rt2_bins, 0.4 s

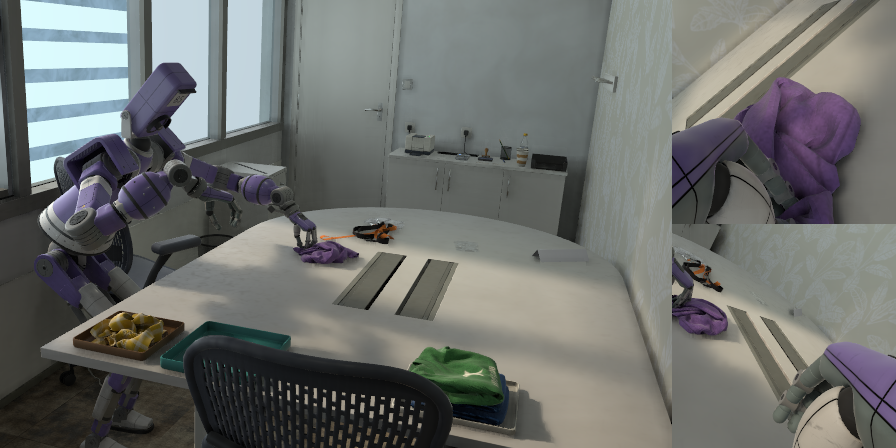R 507 -240 242, 19 15 -97, 75 62 24, 28, tips 15 25 124, 21 68 126, 4 68 125, -12 69 122. L 626 315 19, 9 -2 -100, -95 30 -10, 7, tips 15 -33 125, 21 -53 126, 4 -57 125, -12 -49 122. Base. Camera 1195 -2109 782, -18 95 -26, 98 20 6

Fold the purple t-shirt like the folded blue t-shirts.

0 128 128 128 128 128 128 180 128 128 128 128 128 128 128 128 128 128 128 128 128 128 131 128 128 128 255 128 124 128 128 132 127 128 129 127 128 128 128 128 128 128
